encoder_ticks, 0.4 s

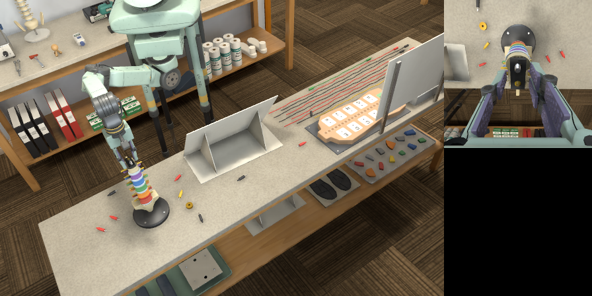R joints 48 119 -83 71 -64 105 -3, 779 -76 1075, 0 1 -100, 51 -86 -1, 36. Torso joints 617. Base. Camera 1717 347 2039, -70 -7 -71, 2 99 -11
2598,3400,1104,2855,1323,3241,2018,36,617,0,0,2048

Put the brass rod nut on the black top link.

2498,3416,1080,2714,1303,3290,1948,41,617,0,0,2048
